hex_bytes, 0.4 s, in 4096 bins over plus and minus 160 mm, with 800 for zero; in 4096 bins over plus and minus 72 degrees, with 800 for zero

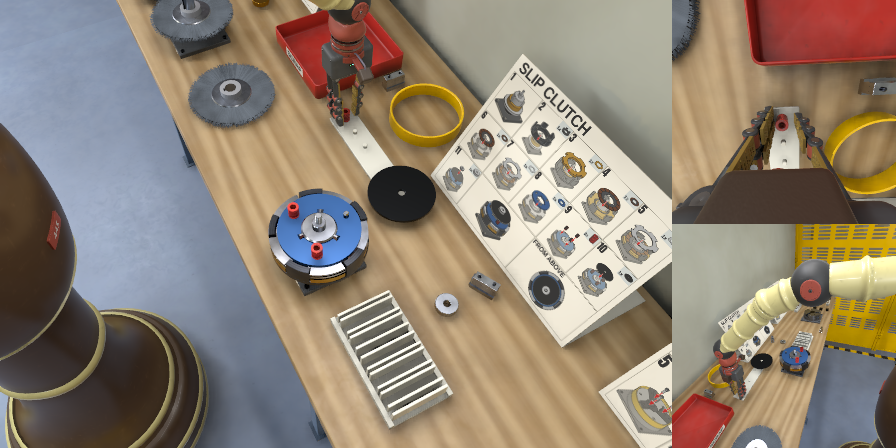R 18 929 887, 0 100 0, 89 0 45, 32. Base. Camera 962, 0 84 54, 100 0 0

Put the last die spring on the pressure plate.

801805803800800800E3F800800800
